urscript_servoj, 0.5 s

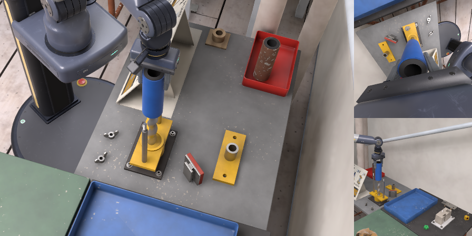R joints 5 22 75 0 83 -124, 499 -37 1097, 0 0 -100, -87 -49 0, 57. Torso joints 490. Base. Camera 1044 -571 2080, -36 42 -83, 70 72 6
servoj([0.0839, 0.3904, 1.3092, -0.0022, 1.4443, -2.1695])
rq_move(123)
set_torso([0.490])
set_base([0.000, 0.000, 0.0000])

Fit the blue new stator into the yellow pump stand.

servoj([0.0843, 0.3974, 1.3255, -0.0025, 1.4210, -2.1697])
rq_move(147)
